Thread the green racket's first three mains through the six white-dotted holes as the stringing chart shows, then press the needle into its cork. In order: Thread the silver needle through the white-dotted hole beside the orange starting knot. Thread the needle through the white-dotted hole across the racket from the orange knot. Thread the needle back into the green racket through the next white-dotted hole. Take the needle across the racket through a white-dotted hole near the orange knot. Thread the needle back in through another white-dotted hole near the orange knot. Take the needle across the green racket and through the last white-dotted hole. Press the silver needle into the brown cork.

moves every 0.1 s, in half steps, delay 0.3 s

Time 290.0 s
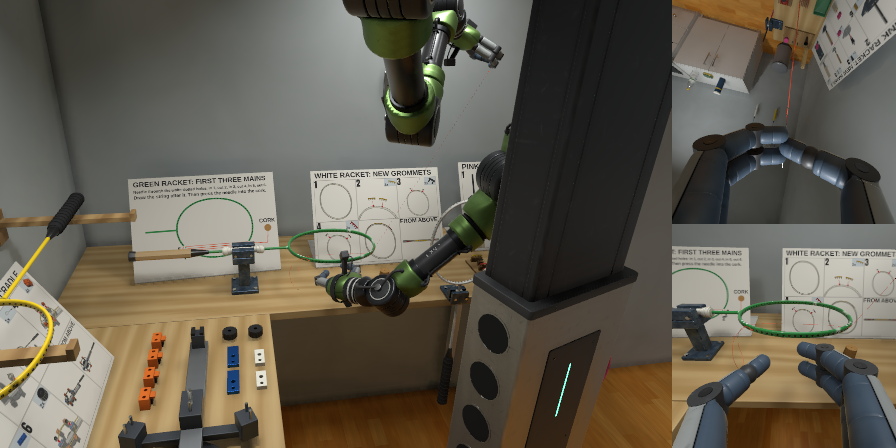C524 R504659531482524595597490521029t500476645i512522646m488522646e589580492 L606537596583554513476514596000t500505628i512495630m488496630e541555507

L508486500
L509486502
L509486502
L509486502
L509486502
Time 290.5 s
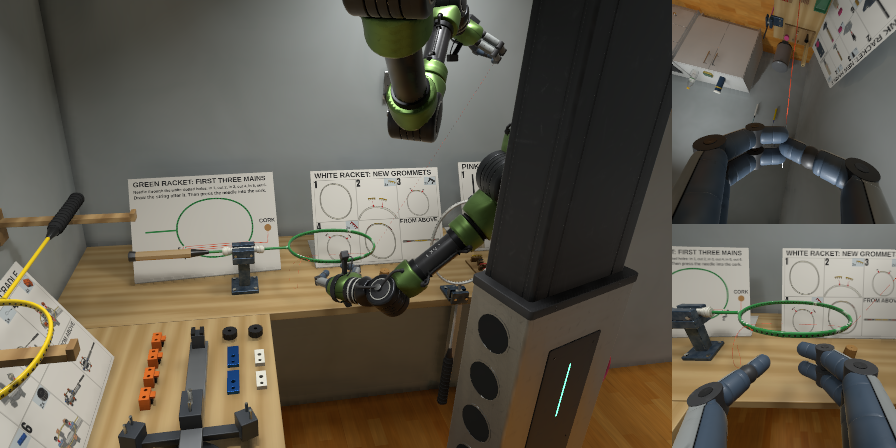C524 R504659531482524595597490521029t500476645i512522646m488522646e589580492 L607534597583554513476514596000t500505628i512495630m488496630e542553509

L508486500
L508484500
L508484500
L509484502
L509484502
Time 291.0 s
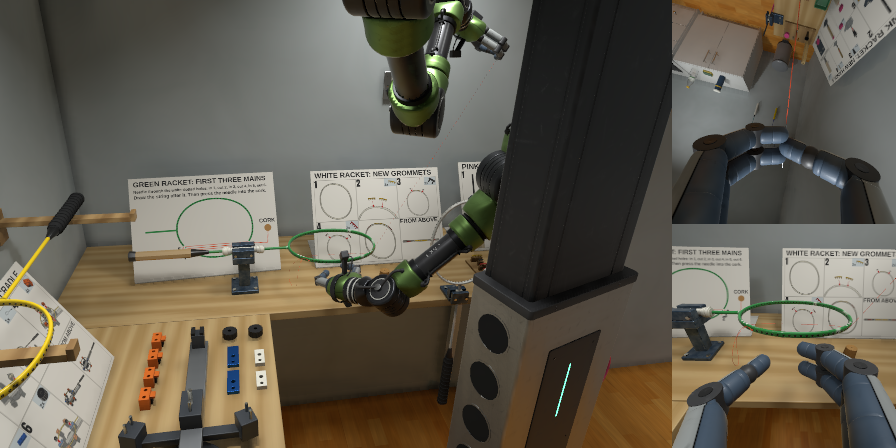C524 R504659531482524595597490521029t500476645i512522646m488522646e589580492 L609532598583554513476514596000t500505628i512495630m488496630e543551510

L508486500
L508486500
L508486500
L510484499
L510484499
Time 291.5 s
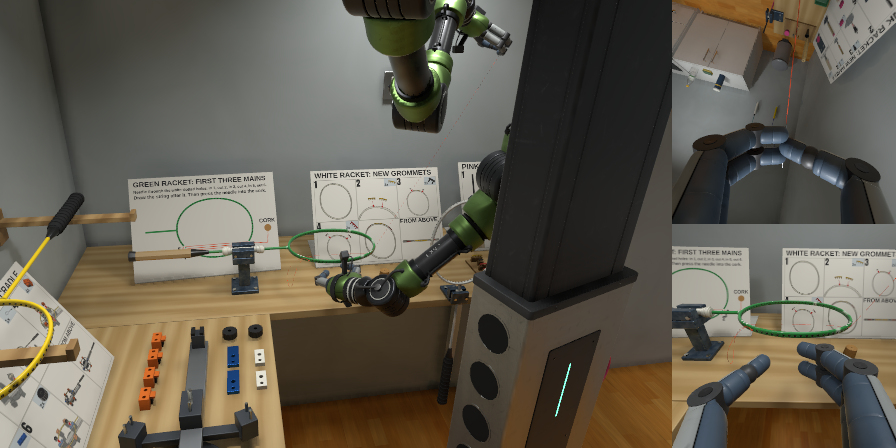C524 R504659531482524595597490521029t500476645i512522646m488522646e589580492 L610529599583554513476514596000t500505628i512495630m488496630e544549512

L510484499
L511486501
L509486502
L509484502
L506482500
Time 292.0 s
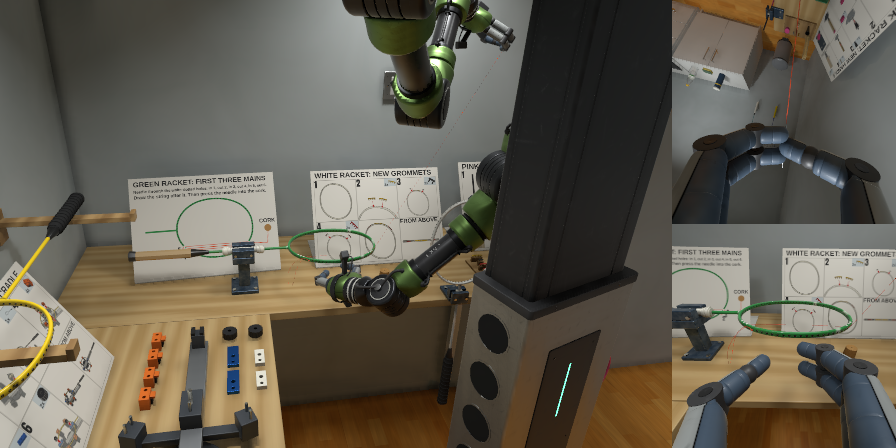C524 R504659531482524595597490521029t500476645i512522646m488522646e589580492 L612526599583554513476513596000t500505628i512495630m488496630e546547513

L506482500
L506484500
L508484500
L508484500
L508484500
